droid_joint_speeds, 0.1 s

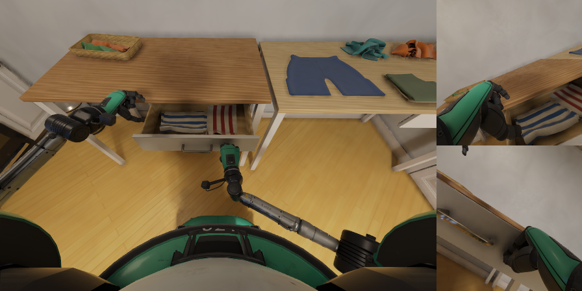R joints 10 24 -59 94 -77 -50 108, 457 -19 726, 70 13 -70, 71 1 71, 0, tips 14 40 124, 18 49 125, 7 44 63, -10 41 57, -22 42 51. L joints -8 57 2 118 44 -26 31, 519 284 907, 44 -34 -83, -88 -1 -47, 42, tips 15 -8 124, 15 -86 126, 6 -44 74, -10 -40 66, -22 -40 59. Torso joints 257. Base. Head 0 52. Camera 120 0 1295, 53 0 -85, 0 -100 0

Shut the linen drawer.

[0.18, -0.14, 0.01, -0.34, -0.19, 0.02, 0.32, 1.00, -0.001, -0.011, 0.010, 0.000, 0.008, 0.009, 0.000, 0.000, 0.000, 0.000, 0.000, 0.000, 0.000, 0.000, 0.000, 0.00, 0.00, 0.00, 0.00, 0.00, 0.00, 0.00, 0.57, 0.000, 0.000, 0.000, 0.000, 0.000, 0.000, 0.000, 0.000, 0.000, 0.000, 0.000, 0.000, 0.000, 0.000, 0.000, 0.000, 0.000, 0.000, 0.00, 0.00, 0.00]
